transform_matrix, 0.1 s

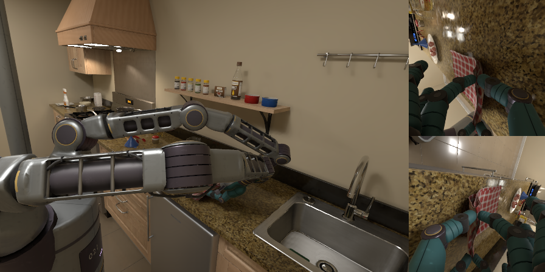R 597 316 87, -54 53 -65, -56 34 75, 1, tips 0 -16 232, 37 124 232, 0 13 234, -37 124 232. L 711 455 85, -59 47 -65, 51 -41 -76, 0, tips 0 15 232, 37 -125 232, 0 -13 235, -37 -125 232. Camera 541 -620 669, 2 95 -31, 100 0 7
right matrix: -0.622 -0.562 -0.545 0.597 -0.775 0.344 0.530 0.316 -0.111 0.752 -0.650 0.087; gripper: 0.001; thumb: 0.000 -0.016 0.232; index: 0.037 0.124 0.232; middle: 0.000 0.013 0.234; ring: -0.037 0.124 0.232
left matrix: 0.626 0.510 -0.590 0.711 0.779 -0.410 0.474 0.455 0.000 -0.757 -0.654 0.085; gripper: 0.000; thumb: 0.000 0.015 0.232; index: 0.037 -0.125 0.232; middle: 0.000 -0.013 0.235; ring: -0.037 -0.125 0.232

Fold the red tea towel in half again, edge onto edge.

right matrix: -0.621 -0.586 -0.520 0.576 -0.771 0.340 0.538 0.329 -0.138 0.735 -0.663 0.129; gripper: 0.000; thumb: 0.000 -0.006 0.227; middle: 0.000 -0.002 0.228; ring: -0.037 0.125 0.232
left matrix: 0.631 0.523 -0.574 0.690 0.776 -0.424 0.467 0.468 0.001 -0.740 -0.673 0.129; thumb: 0.000 0.005 0.227; index: 0.037 -0.124 0.232; middle: 0.000 0.005 0.227
